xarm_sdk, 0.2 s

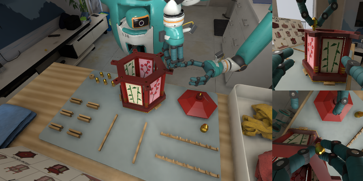R 353 225 1008, 2 6 -100, 77 64 5, 5, tips 0 -11 145, 12 14 147, -12 8 145. L 302 296 935, 50 -86 0, -86 -50 0, 89, tips 0 54 145, 12 -53 146, -12 -53 147. Base. Camera 796 265 1340, -62 -27 -74, -33 94 -7
right.set_servo_cartesian([353.3, 224.5, 1007.8, 177.0, -2.3, 129.9])
right.set_gripper_position(32)
right.move_thumb(0.0, -11.1, 144.8)
right.move_index(11.5, 13.5, 146.8)
right.move_middle(-11.5, 8.0, 145.5)
left.set_servo_cartesian([301.6, 295.9, 935.1, 32.5, -89.9, 87.7])
left.set_gripper_position(601)
left.move_thumb(0.0, 53.6, 145.2)
left.move_index(11.5, -52.6, 146.5)
left.move_middle(-11.5, -52.8, 146.8)
base.move(0.0, 0.0, 0.0)

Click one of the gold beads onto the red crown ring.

right.set_servo_cartesian([353.3, 225.0, 1005.3, 176.4, -2.8, 128.5])
right.set_gripper_position(0)
right.move_thumb(0.0, 4.2, 137.8)
right.move_index(11.5, -3.7, 139.4)
right.move_middle(-11.5, 0.6, 142.4)
left.set_servo_cartesian([301.6, 296.2, 935.1, 24.9, -89.9, 95.3])
left.set_gripper_position(604)
left.move_thumb(0.0, 53.9, 145.2)
left.move_index(11.5, -53.1, 146.3)
left.move_middle(-11.5, -53.4, 146.7)
base.move(0.1, 0.0, 0.0)
